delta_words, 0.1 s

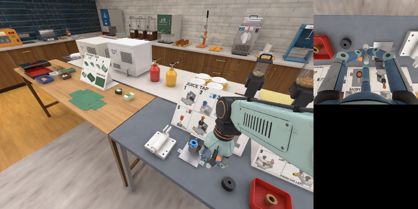R 212 471 278, 0 100 0, -43 0 90, 6, tips 0 -10 146, 10 6 146, -10 6 146. Base. Camera 622, 0 59 81, 100 0 0

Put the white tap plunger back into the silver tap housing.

R left 11 up 38 away 38 tipaway 0 close 6t500508496i490494494m510494494 B500500500
